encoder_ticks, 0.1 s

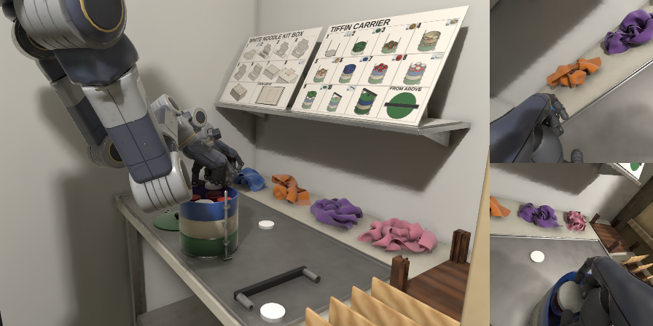R joints -29 31 -36 80 -21 -106 100, 433 69 950, 9 10 -99, 74 -67 0, 27, tips 16 18 107, 17 75 108, 6 45 65, -10 42 57, -21 41 52. L joints 3 29 16 69 4 -62 -20, 606 290 901, 0 0 -100, -100 0 0, 32, tips 16 -15 108, 15 -80 109, 7 -44 74, -10 -40 66, -21 -39 59. Torso joints 704. Base. Camera -9 -741 1240, 54 81 -23, 83 -55 0
1713,2397,1640,2959,1805,838,3185,27,16,18,107,17,75,108,6,45,65,-10,42,57,-21,41,52,2079,2379,2233,2833,2098,1345,1818,32,16,-15,108,15,-80,109,7,-44,74,-10,-40,66,-21,-39,59,704,0,0,2048

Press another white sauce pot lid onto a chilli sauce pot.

1707,2394,1644,2939,1804,847,3206,12,16,22,106,16,71,107,6,45,65,-11,43,57,-21,41,52,2079,2379,2233,2833,2098,1345,1818,32,16,-14,108,15,-79,109,7,-44,73,-10,-40,66,-21,-39,59,704,0,0,2048
